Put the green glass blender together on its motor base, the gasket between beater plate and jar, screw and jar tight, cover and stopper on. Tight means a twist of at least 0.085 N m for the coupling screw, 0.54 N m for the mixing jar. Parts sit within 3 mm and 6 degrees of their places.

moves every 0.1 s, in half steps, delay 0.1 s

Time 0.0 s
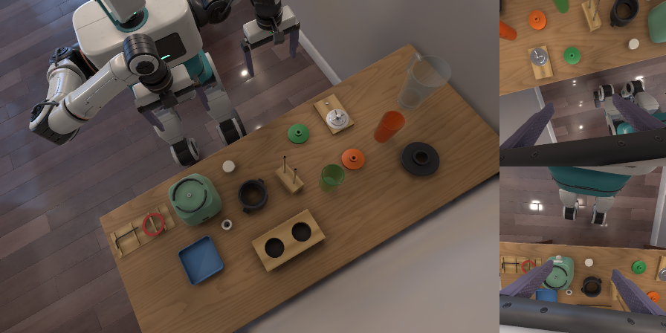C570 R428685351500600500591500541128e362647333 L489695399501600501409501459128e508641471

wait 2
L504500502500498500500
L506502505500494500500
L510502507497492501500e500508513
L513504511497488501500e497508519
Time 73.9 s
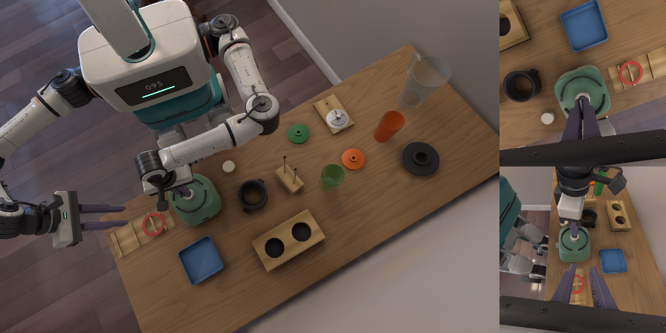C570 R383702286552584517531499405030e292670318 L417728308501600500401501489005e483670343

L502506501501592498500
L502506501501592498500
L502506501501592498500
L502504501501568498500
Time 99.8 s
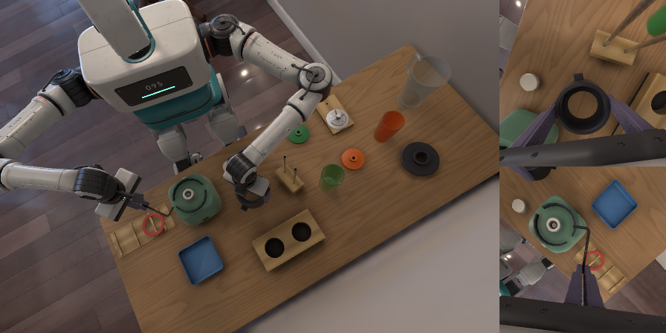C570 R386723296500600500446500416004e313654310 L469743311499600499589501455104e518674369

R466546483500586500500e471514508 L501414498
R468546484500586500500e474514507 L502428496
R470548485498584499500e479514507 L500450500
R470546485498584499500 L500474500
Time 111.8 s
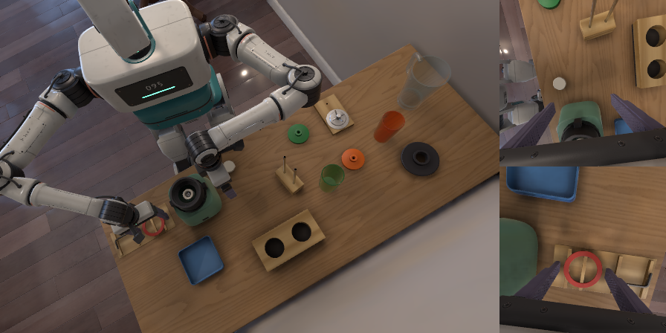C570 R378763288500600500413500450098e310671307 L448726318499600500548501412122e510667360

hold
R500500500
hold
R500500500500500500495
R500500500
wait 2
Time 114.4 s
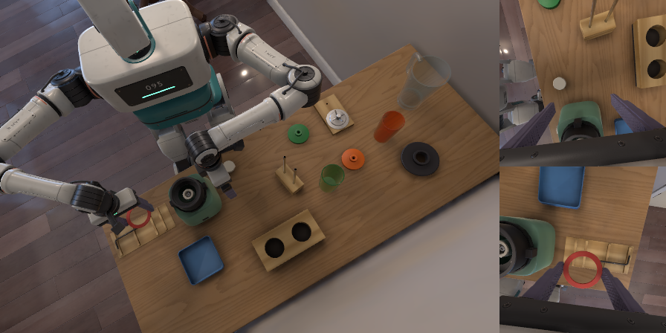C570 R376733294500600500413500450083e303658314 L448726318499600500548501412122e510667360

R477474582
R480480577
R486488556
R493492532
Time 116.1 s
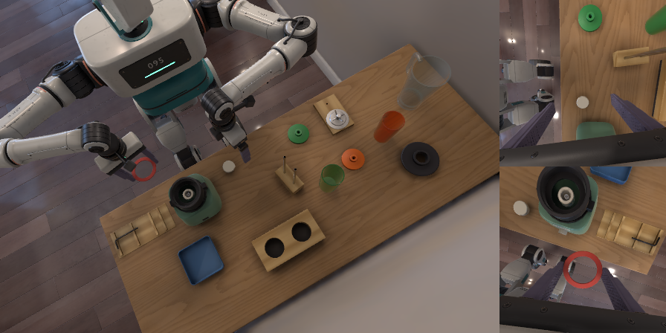C570 R384727333499600500427500431083e312657320 L458726354499600500567501426122e507667416

B456497563
L500500500 B462497556
B469498545
B478499532
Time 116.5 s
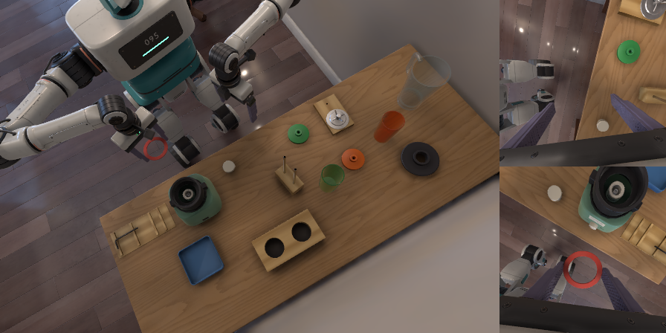C570 R390727349499600500442500419083e321657323 L460726385499600500580501440122e497667452

L499500497 B489500517
B500500508
R500502496 B509500512
B518501526
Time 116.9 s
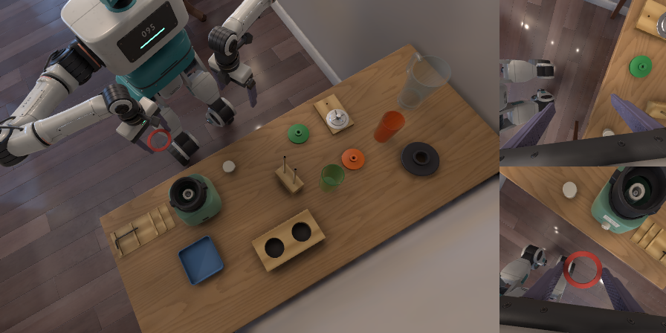C570 R393727353500600500446500416083e326657321 L460726392499600500583500444122e496667458

R502500501 B526502542
B534502554
L502502501 B539502562
B543502568
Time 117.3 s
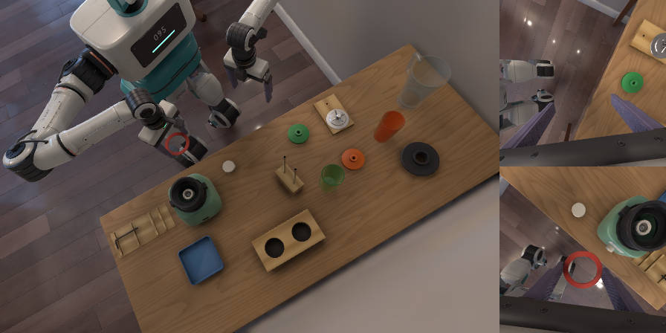C570 R415727348500600500458500409083e357657307 L477726396499600500590501456122e504667468

R502500501 L502500501 B544503571
B544503570
B542503567
B538502561
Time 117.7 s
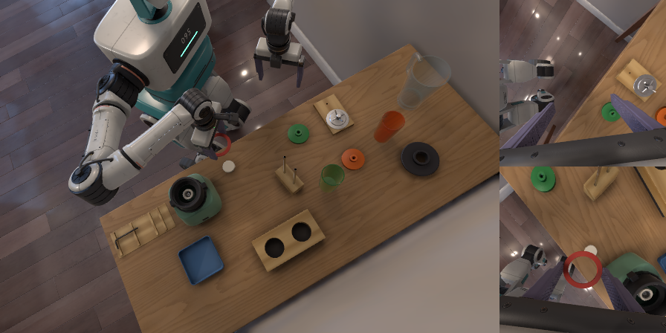C570 R452727348499600500479500402083e404657295 L501726408499600499597501477122e511667484

B533502552
B526501540
B517501527
B507500513
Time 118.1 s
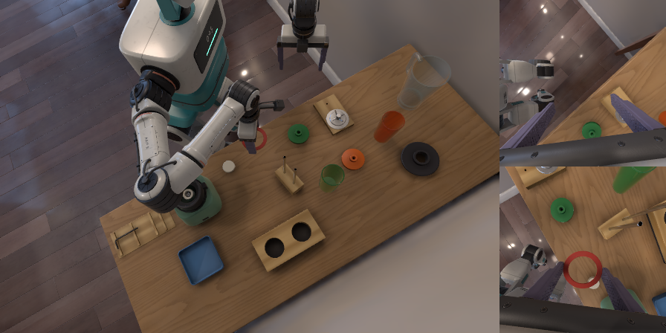C570 R476727352499600500493500400083e432657293 L516726419499600499600501491122e515667494

R496500498 L496498498
R496500498501500498500
hold
hold
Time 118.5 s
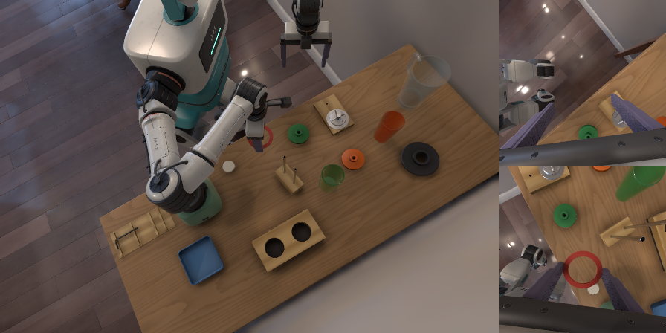C570 R477727352500600500495500400083e432657292 L516726420499600499600501493122e514667494

hold
hold
R512504504500504500500 L504500511
R526508511500512500500 L507500521
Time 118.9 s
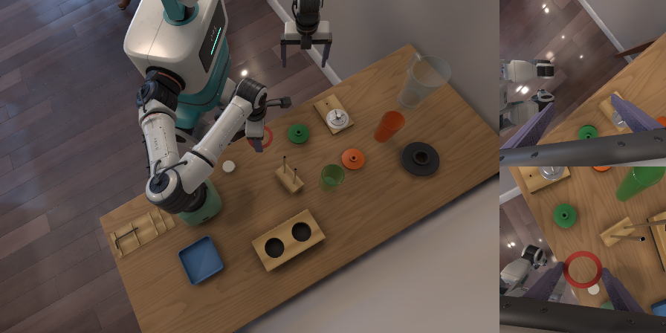C570 R477727353500600500494500400083e433657293 L516726420499600499600501493122e514667495

R548516519500520500500 L511500532
R569522527500528500500 L513500538
R582528536500536500500 L511500532
R592528543499538497500 L508500524
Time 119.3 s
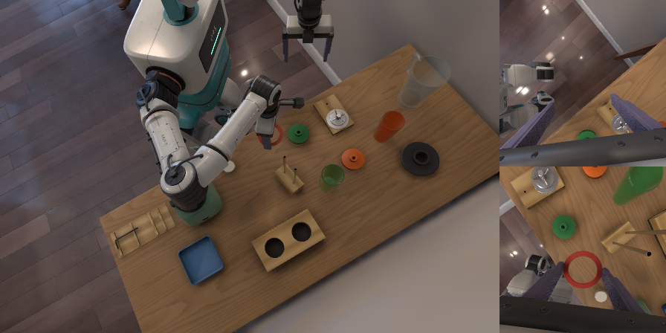C570 R490731358499600500476500403083e448656300 L519726427499600499600501493122e512668502

R593528542499540497500 L505500513
R591528541501540498500e568502556
R591528538502540496500
R591526538500540496500
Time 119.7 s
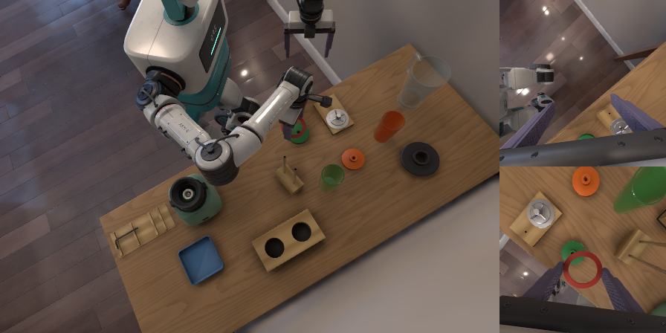C570 R510737367498600500448499415083e464657313 L519726430499600499600501493122e512668504

R592526539499540497500
R595526538501540498500
R595526538501540498500
R591526536499538497500
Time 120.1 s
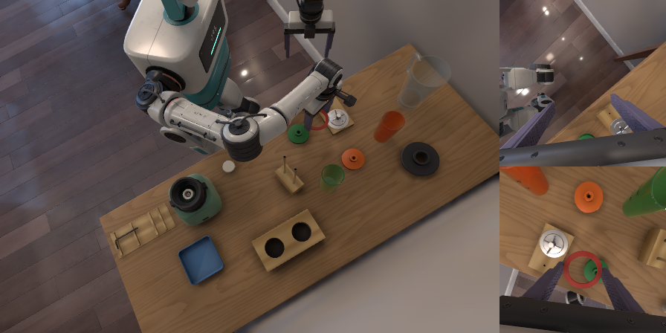C570 R531743376499600501424499435083e477663330 L519726430499600499600501493122e512668504

R575524533499532497500
R556522526500524496500
R534520512500514496500
R516518503499506497500
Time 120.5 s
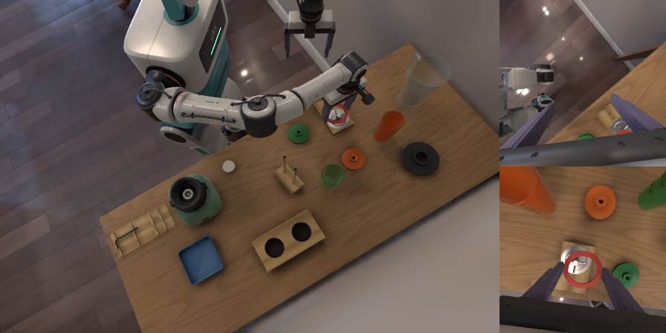C570 R545749383499600500412500453083e483669344 L519726430499600499600501493122e512668504

R508516502
R504514502
R502510501
R502508501
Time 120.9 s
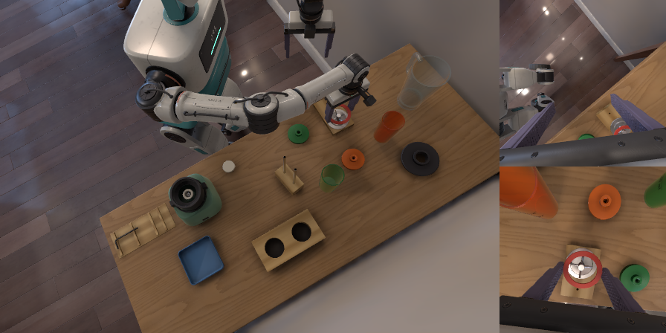C570 R547752383500600500411500454083e483671345 L519726430499600499600501493122e512668504

hold
hold
hold
R500500500
R501504503502502501500
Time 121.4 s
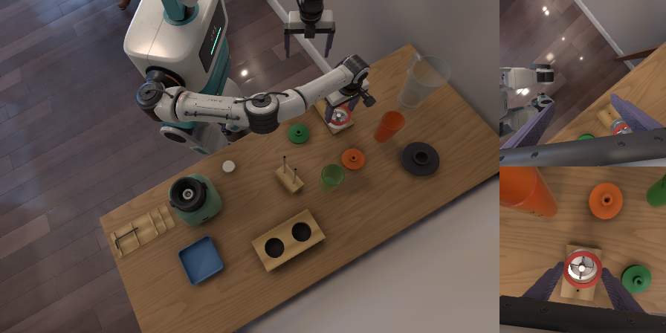C570 R547753383500600500411500454083e484671345 L519726430499600499600501493122e512668504

R503508504
R502510501
R500510500
R500512500
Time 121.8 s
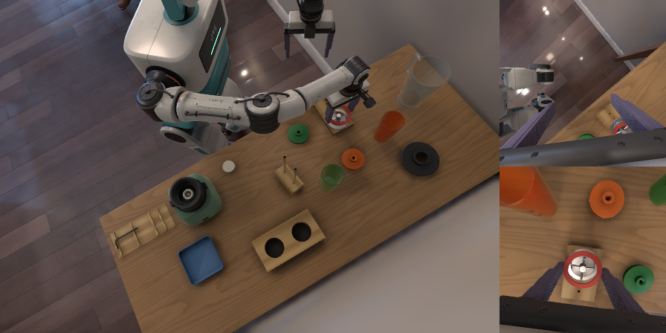C570 R547755384500600501411500455083e484673346 L519726430499600499600501493122e512668504

R500514500
R500514500
R500512500
R500510500
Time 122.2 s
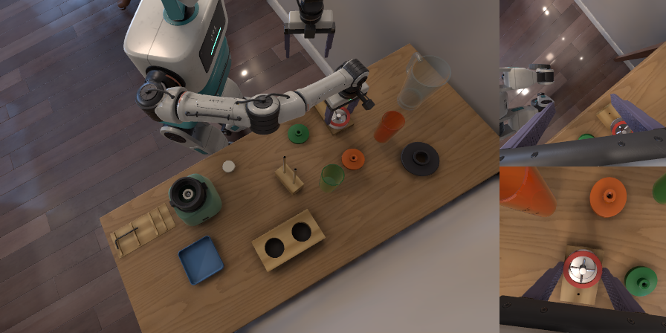C570 R547758384500600501411500455083e484674346 L519726430499600499600501493122e512668504

R500508500
R499508502
R499510502
R500512500
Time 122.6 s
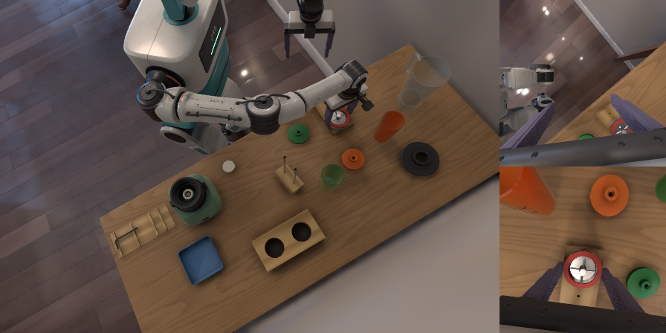C570 R547760384500600501411500455083e484675346 L519726430499600499600501493122e512668504

R500512500
R500512500
R503510499
R500500500
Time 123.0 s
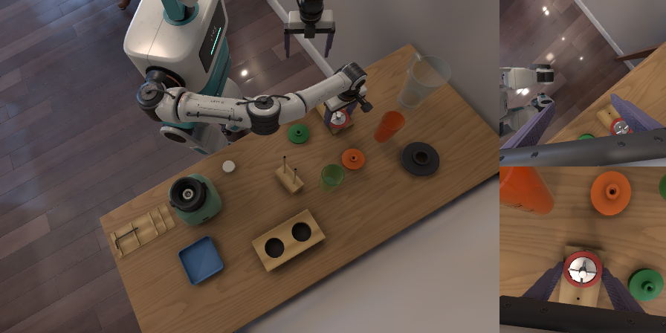C570 R547762384500600501411500455083e484677347 L519726430499600499600501493122e512668504

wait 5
R500500500500500500514
R500502500500500500513
hold
hold
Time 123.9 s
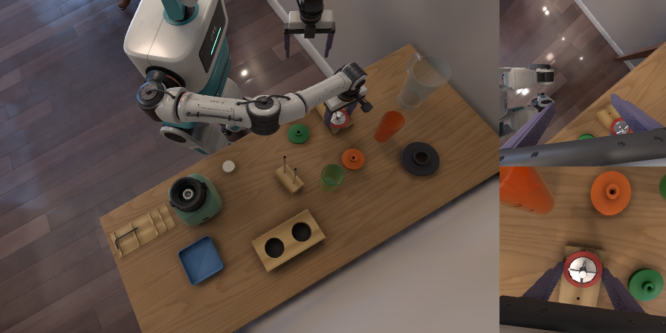C570 R547762384500600501411500455091e484677346 L519726430499600499600501493122e512668504

hold
hold
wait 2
R500494500
R500488500500500500460
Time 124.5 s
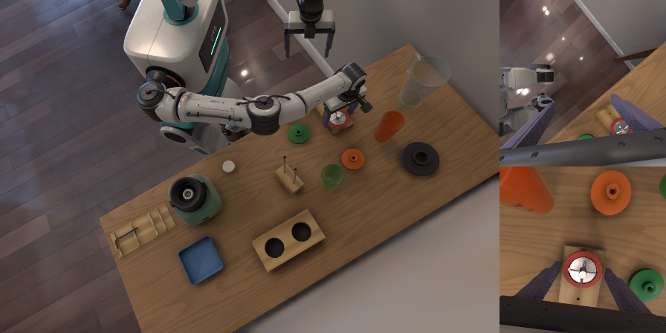C570 R547762384500600501411500455096e484676346 L519726430499600499600501493122e512668504

R501482498500500500460
R500480500500500500460
R500486500
R500492500500500500460
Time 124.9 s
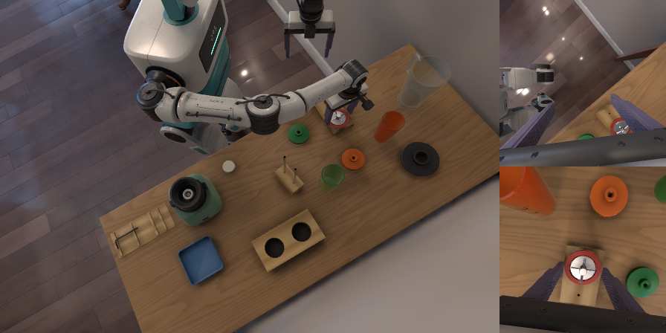C570 R547758384500600501411500455062e484674346 L519726430499600499600501493122e512668504

R503496499500500500478
R500500500
hold
R500500500
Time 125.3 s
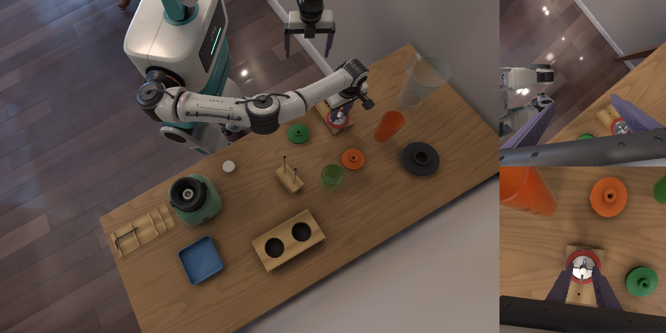C570 R547757384500600501411500455040e484674346 L519726430499600499600501493122e512668504

hold
hold
R500500500500500500460
hold
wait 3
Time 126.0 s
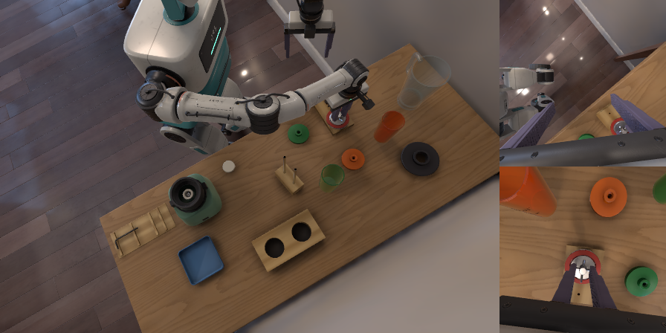C570 R547757384500600501411500455015e484674346 L519726430499600499600501493122e512668504

hold
L501500503
R500496500 L505498509
R500488500 L508498520
R500476500 L510496529
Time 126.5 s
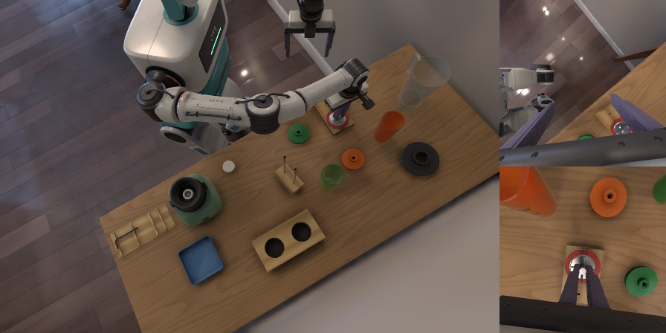C570 R547757384500600501411500455015e484674346 L520726431499600499600501493122e511668506

R500466500 L509494536
R499456493 L508494533
R495446484 L507496526
R491436469 L505498513
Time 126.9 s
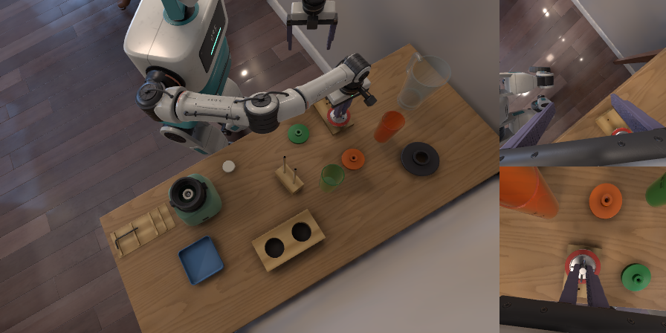C570 R547748383500600501411501455015e483668343 L522725438499600499600501493122e509669512

R487424454
R486418442
R487414436499500502500
R485412435
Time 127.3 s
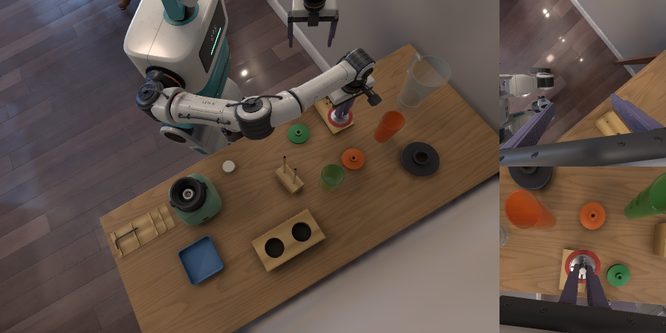C570 R545732372500600501411501455015e478659334 L522724439499600499600501493122e509669512

R484410438
R483412440
R483412440
R484416441
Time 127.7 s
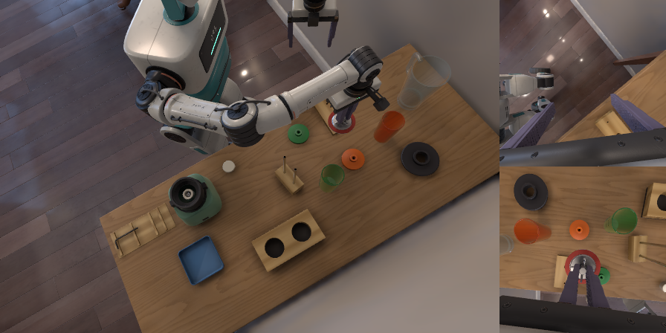C570 R541712358500600501411500455015e472651328 L522724439499600499600501493122e509669512

R487426445
R491448460
R494468477
R496486489
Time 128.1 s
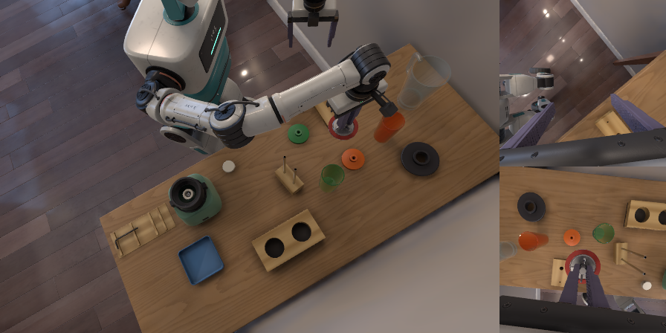C570 R539698347500600501411500455015e469646326 L522724439499600499600501493122e509669512

hold
hold
hold
B500500497
B501500490
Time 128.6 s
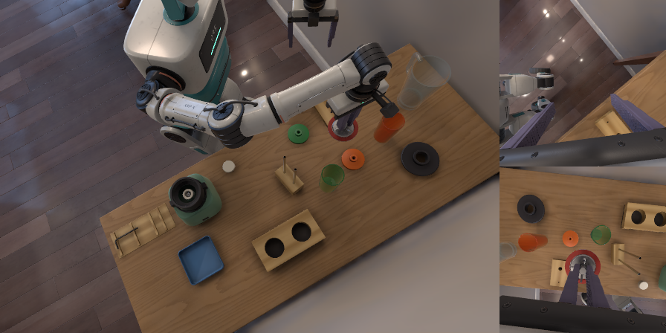C570 R538696346500600500411500455015e468646326 L522725439499600499600501493122e509669512

B503500479
B504500467
R499500497 B505500457
R499498497 L499500497 B505500448
